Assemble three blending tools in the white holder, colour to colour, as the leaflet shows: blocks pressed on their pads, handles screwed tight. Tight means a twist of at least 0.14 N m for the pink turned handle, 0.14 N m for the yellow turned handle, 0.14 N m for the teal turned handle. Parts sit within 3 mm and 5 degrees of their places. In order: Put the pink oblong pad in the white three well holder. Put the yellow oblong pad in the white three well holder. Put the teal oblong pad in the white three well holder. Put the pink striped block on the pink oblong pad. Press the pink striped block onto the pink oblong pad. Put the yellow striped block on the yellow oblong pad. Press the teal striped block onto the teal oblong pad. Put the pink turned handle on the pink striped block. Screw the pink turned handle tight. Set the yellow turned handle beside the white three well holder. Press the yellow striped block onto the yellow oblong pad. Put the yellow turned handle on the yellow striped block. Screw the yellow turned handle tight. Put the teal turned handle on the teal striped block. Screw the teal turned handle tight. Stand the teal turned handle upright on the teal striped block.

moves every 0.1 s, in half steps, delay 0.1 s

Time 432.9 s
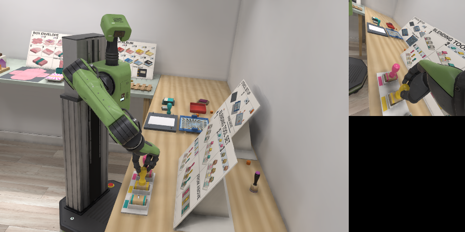C522 R489640470494599510575497566017t516530624i524561625m506563625r490543556e429570494

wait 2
R500508500t501515496i499492498m500492497
R500504500t500499500i500499500m500499500
Rt500498500i500501500m500501500
Rt500497500i499503500m500503500
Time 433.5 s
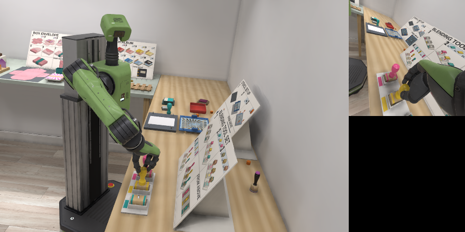C522 R489640470494599511575498566020t516528624i525562626m506563625r490543556e429570494

R499504501499492499500t500497500i500504500m500504500
R497500503496480496500t500494500i500509500m500508500r500499502
R497496503493472496500t500490500i500512500m500510500r500499505
R499496501492466494500t500493500i499509500r500497506
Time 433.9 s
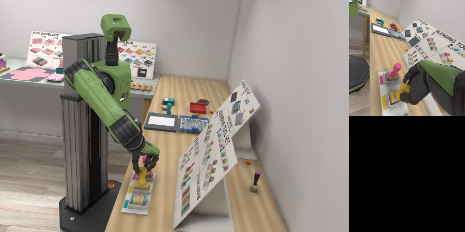C522 R488640470495600507567498575035t516521624i524571626m506571625r490542558e431569494

R499496501490464493500r500498506
R500496503493462493500t499500500i500501500r500499505
R499498501494462494500
R497500500496462499500r500501502
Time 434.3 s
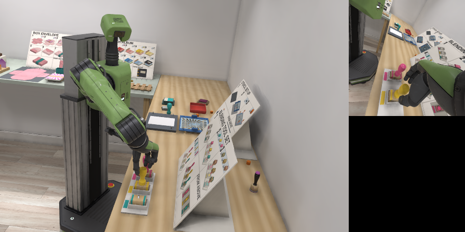C522 R488640470498600501547499588043t515518624i524576626m506576625r490540564e435569495

R499502499497464500500
R500502500497466500500r500500501
R501502501500470500500
R501502501500476500500
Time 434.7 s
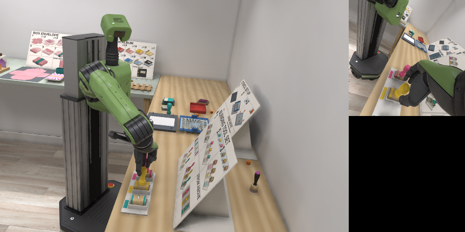C522 R488640470499600499523501597043t515518624i524576626m506576625r490540566e442570496

R501502501500482500500
R501500501500486500500
R501500501500492500500
hold
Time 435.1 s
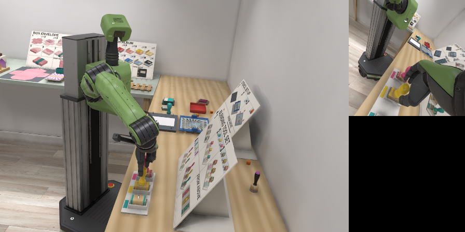C522 R488640470500600500510500599043t515518624i524576626m506576625r490540566e446572497

hold
Rt500504500i500495500m500496500
Rt500505500m500495500
Rt500505500i500494500m500495500
Rt500504500i500494500m500495500
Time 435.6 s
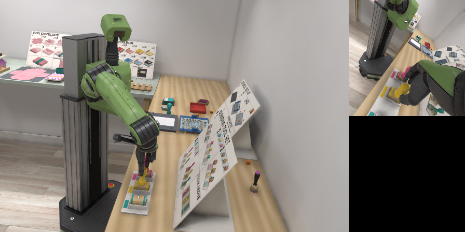C522 R489640470500600500510500599034t515522624i524571626m506571625r490540566e447572497

Rt500504500i500494500m500495500
Rt500504500i500494500m500495500
Rt500504500i500494500m500495500
Rt500504500i500494500m500495500
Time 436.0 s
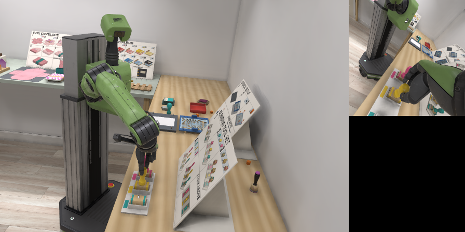C522 R489640470500600500510500599024t515526624i524565626m506566625r490540566e447572497

Rt500500499i500499500m500495500
Rt500500499m500494500
Rt501513497i499493498m500495498r500500499
Rt502525493i498487496m500492495r500500497
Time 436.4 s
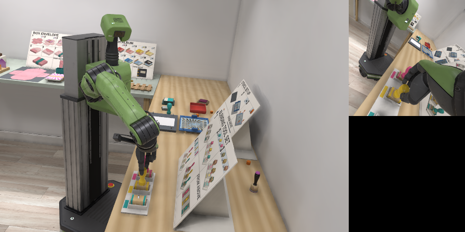C522 R489640470500600500510500599021t515526624i524562626m506561626r490540566e447572497

Rt502522494i498489497m500494496
Rt502521494i498489496m500491496r500500497
Rt502521493i497487495m500490495r500500497
hold
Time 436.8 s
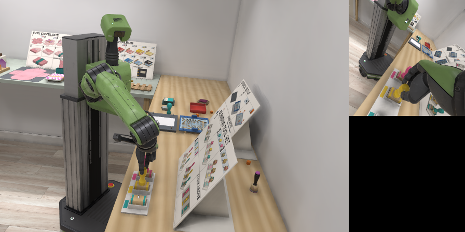C522 R489640470500600500510500599018t515529624i524562626m506563625r490540563e447572497

Rr500500497
R500502500i498488496r500500497
R500506500
R500508500t503522493r500501498
R499508499t503525492i497486495m499488495r500501498
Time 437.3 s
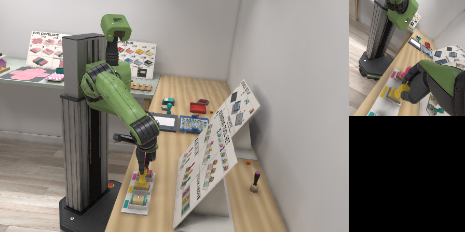C522 R489640470500600499510501599018t515529624i524561626m507563625r490540558e447572497

Rt503528490i497484494m499486494
Rt504530488m499485493r500501499
hold
Rr499502499
Rt504529489i496483494
R500510500500502500500
R500510500500506500500
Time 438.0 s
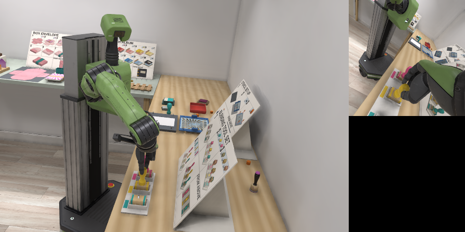C522 R488640470500600499510501599018t515529624i524561626m506563625r490543556e447572497

R499510499500510500500
R499510499500516500500
R499510499500518500500
R500510497500518500500
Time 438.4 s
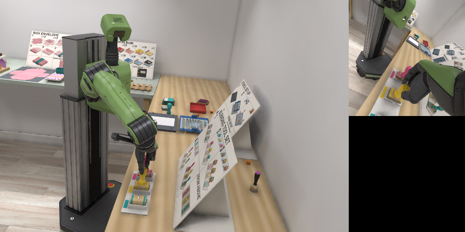C522 R488640470500600499517501599018t514529624i524561626m506563625r489543556e444571497

R500510497500516500500
R501510499500518500500
R501512499501518499500
R499512499503518500500t507529488
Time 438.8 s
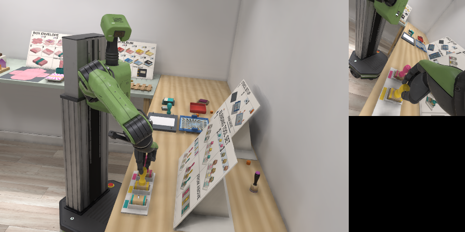C522 R488640470500600499530501595018t513529624i524561626m506563625r489543556e439570496

R499512499501518501500
R501512499501518501500
R501512499501518501500
R500512497503518503500
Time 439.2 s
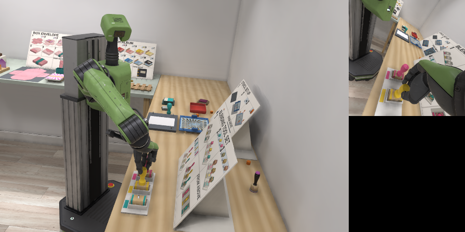C522 R488640470500600500540500592018t514529624i524561626m506563625r489543556e437569496

R500512497503518503500
R500510497503516503500
R500510497
R500512497501504501500
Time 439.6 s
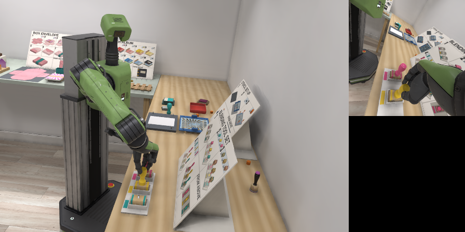C522 R488640470498600502551499586018t513529624i524561626m506563625r489543556e434569495

Rt508529489i497483493
hold
hold
R501510499501508501500
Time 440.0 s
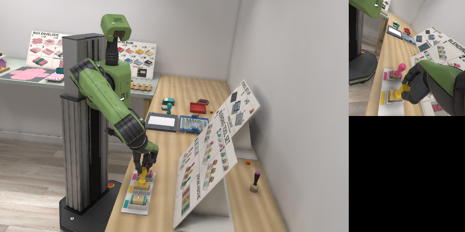C522 R488640470498600502552499585018t513529624i524561626m506563625r489543556e434569495

R501510499503514503500
R500510497504518504500
R500510497504518504500
R500510497504518504500t509529489
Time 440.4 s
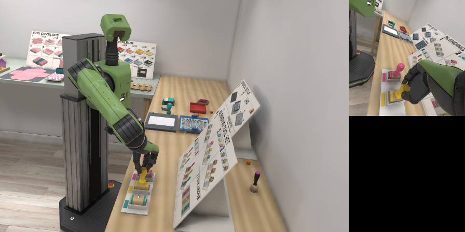C522 R488640470497600504560499580018t513529624i524561626m506563625r489543556e433569495

R501510496506518503500
R501510496506520503500
R501510496506518503500
R500510497503512503500
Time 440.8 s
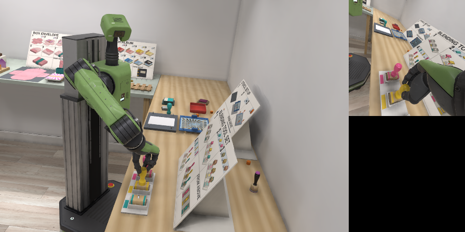C522 R489640470495600507569498572018t513529624i524561626m506563625r489543556e431570494

Rt511529489m499484493
R501510499501502501500
hold
hold
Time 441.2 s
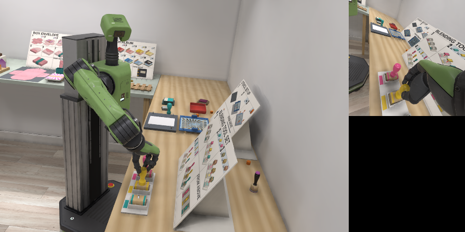C522 R489640470495600508571498570018t513529624i524561626m506563625r489543556e430570494

R500510497503508503500
R500510497506512503500
R500510497504510501500
hold
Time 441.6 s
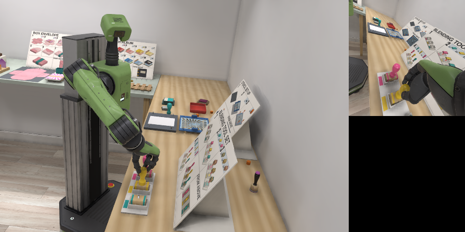C522 R489640470494599510574498567018t513529624i524561626m506563625r489543556e430570494

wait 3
Rt506515496i498491497m499492497
R501508499t500499500i500499500m500499500
Rt500498500i500502500m500502500
R501504499t500498500i500503500m501503500
R501496499t500498500i500504500m500504500
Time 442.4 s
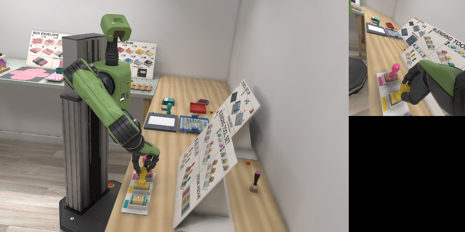C522 R489641470494599511575497566022t513526624i524563626m506565625r489543556e429570494

R501480499t501494500i500510500m500508500r500499502
R507458504t501489500i499513499m500511500r500499505
R512442516t501492500i500510499m500508500
R527440543499496499500r500499505
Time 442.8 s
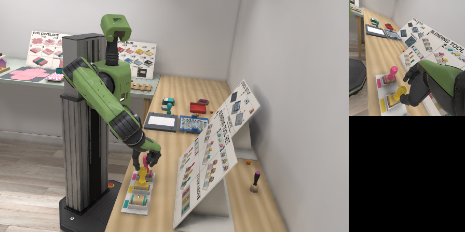C522 R490635470494599511575497566040t514519624i524574625m506574625r489542559e429568495

R538446569494494497500t501500500i500501500r501499505
R541452583493494496500
R532456583493494496500r500499504
R519468565494496494500r500499502
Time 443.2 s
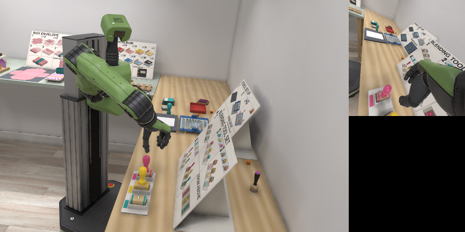C522 R498623486496600506572499569044t515517624i524576625m506576625r490541565e428555503

R509478544496498496500
R502490520
R500496506
hold
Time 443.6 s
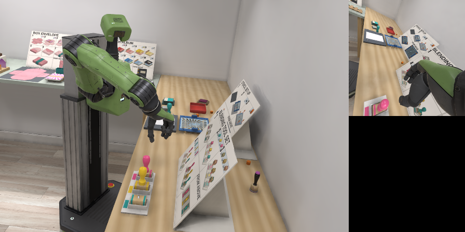C522 R499620492497600504571499570044t515517624i524576625m506576625r490540566e427552505

hold
hold
hold
B499500504
B497500510
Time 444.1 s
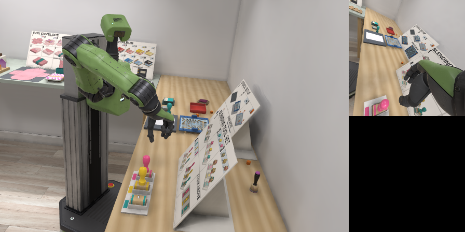C522 R499620492498600504571499570044t515517624i524576625m506576625r490540566e426552505

B495500518
R500500503 B493500525
B490500531
B488500538
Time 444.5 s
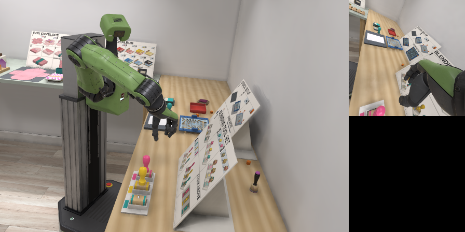C522 R505620498497600504567499575044t515517624i524576625m506576625r490540566e432552507

B487500544
B485499551
R501500501 B483499557
B481499562
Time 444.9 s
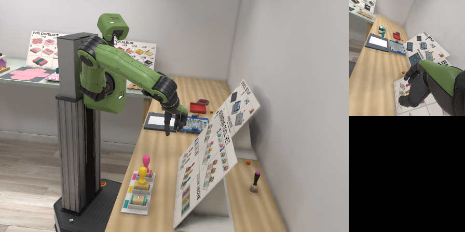C522 R514620511497600504557499582044t515517624i524576625m506576625r490540566e439552510

B480499566
R499500501 B479499572
R500500503500498500500 B478499576
B477498580
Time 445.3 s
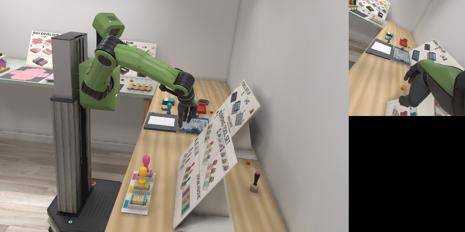C522 R524620534496600503540499592044t515517624i524576625m506576625r490540566e452552519

B477498583
B476498583
B476498584
B475498585
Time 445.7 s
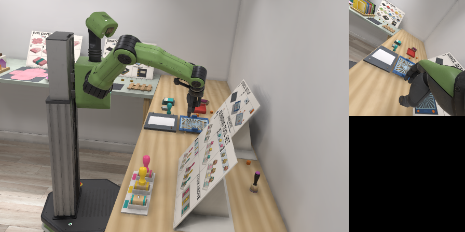C522 R532620568496600501513499599044t515517624i524576625m506576625r490540566e468552536

B475498585
B475498585
R500500500 B477498583
B477498581
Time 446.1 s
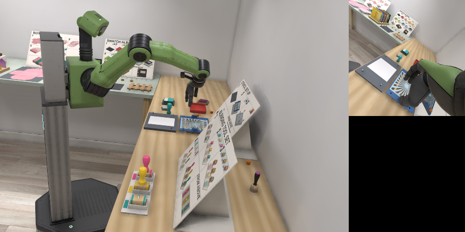C522 R531620597495600500491499600044t515517624i524576625m506576625r490540566e474552549

B478498578
B479498575
B480498571
B481498566
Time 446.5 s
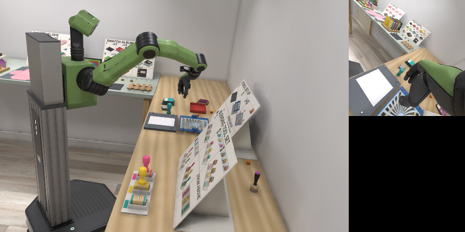C522 R523620626496600499468499595044t515517624i524576625m506576625r490540566e480552566

B482498560
B484498555
B486498549
B488499542
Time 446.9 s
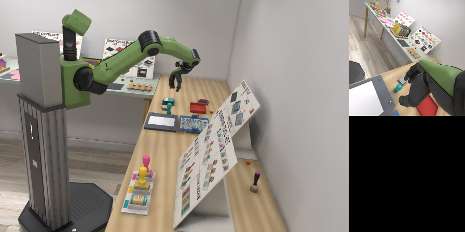C522 R512620647496600499451499587044t515517624i524576625m506576625r490540566e480552580

R503500500 B490499536
B492499529
B494499523
B496499515
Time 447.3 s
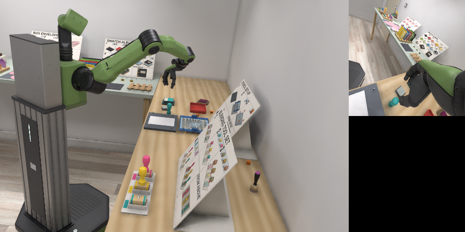C522 R505620658496600498442499581044t515517624i524576625m506576625r490540566e480552588

B499499509
R501500499
hold
hold
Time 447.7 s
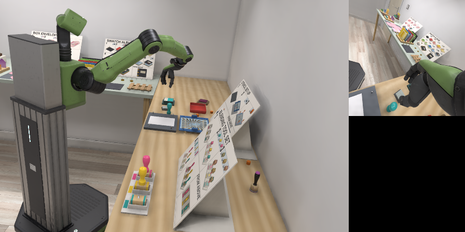C522 R503620660496600498440499580044t515517624i524576625m506576625r490540566e480552590

hold
hold
hold
hold
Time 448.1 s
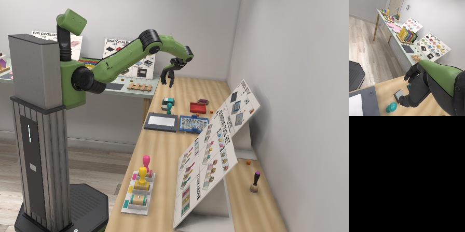C522 R503620661496600498439499580044t515517624i524576625m506576625r490540566e480552590

hold
B500500500
Rt500495502i499507502m500493497
Rt500485502i496517502m499476482
Rt500477500i493524499m499471466
Rt500476498i494521497m500477455
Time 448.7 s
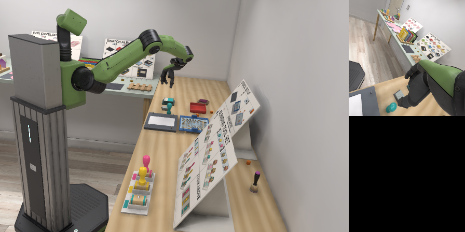C522 R503620661496600498439499579051t515508626i521589627m505560615r490540566e480552591

Ri495513497m501489470
Rm501497484
Rm501500495
hold
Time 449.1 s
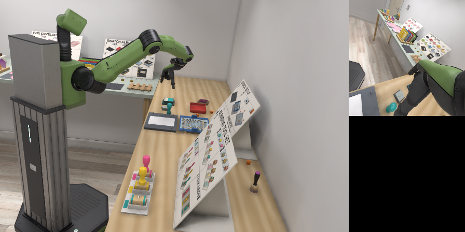C522 R503620661496600498439499580070t515488623i515604624m506543576r490540566e480552590

hold
Rm500500499
R500502500t500508501i500496501
R506516500t500509501i500495501
R513532502500502500500t500512501i500492501
R521552505501504499500t500512500i500492499
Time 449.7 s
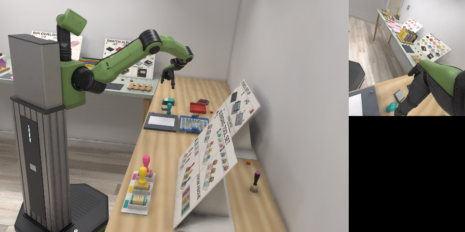C522 R503622661496600498439499580059t515496624i515597626m506544574r490540566e481554591

R525564503501506499500t500512500
R523566500500504497500t500513500
R518558499500504497500i500493499
R511544500t500505500i500488500
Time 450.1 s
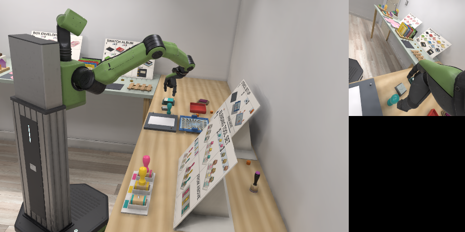C522 R508633661497600499442499581043t515509624i515590625m506544574r490540566e484558593

R507530499500502497500t500503500i500487500
R504516501t500502500i500495500
R501504501t500502500i500497500
Rt500503500
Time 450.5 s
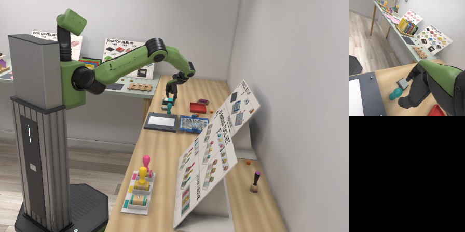C522 R510641661498600499443500582031t515515624i515577625m506544574r490540566e486561594

Ri500496500
R500502500i499499500
R499512499t500507499i500493499m500500499r500500499
R497526497501498499500t500501500i500501500m499500500r500500501
R494532497501496499500r500500501
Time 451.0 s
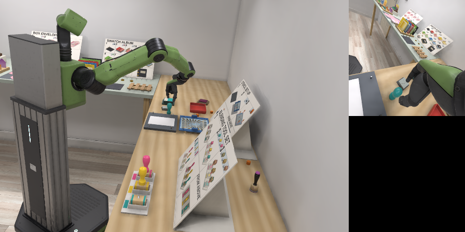C522 R510641661498600499443500582026t515518624i515574625m506544574r490540566e487561594

R494532497m500500501r500500501
R497526497501498499500t500498500
R499522499
R499516499
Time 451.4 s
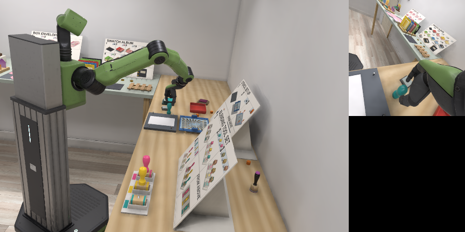C522 R509648660499600500441500581026t515518624i515576625m506544574r490540567e488564593

R500512500
R500506500500500500500e501502501
hold
hold
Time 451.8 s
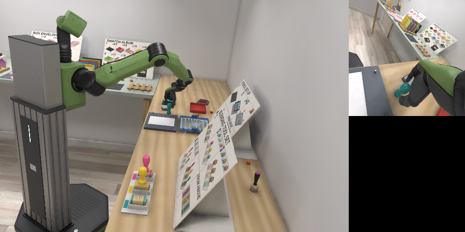C522 R509650660500600500441500581027t515517624i515576625m506544574r490540567e489565594

hold
hold
Rt501505500i500495500
hold
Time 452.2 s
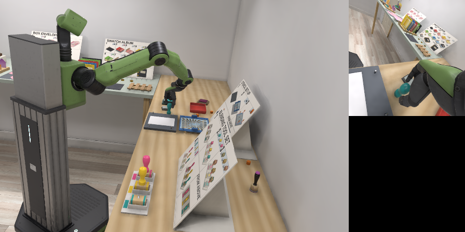C522 R509650660500600500441500581027t515517624i515576625m506544574r490540567e489565594

Rt500505500
Rt500504500i500495500
Rt500504500
Rt500504500i500495500
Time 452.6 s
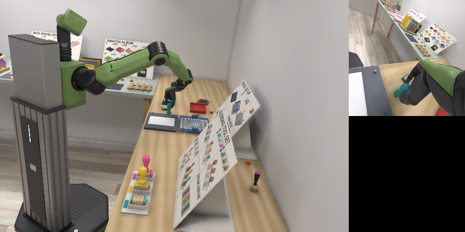C522 R509650660500600500441500581019t515523624i515571625m506544574r490540567e489565594

Rt500504500i500495500
Rt500504500i500495500
Rt500502499i500497499r500500499
Rt501507498i501493498m500500498r500500498
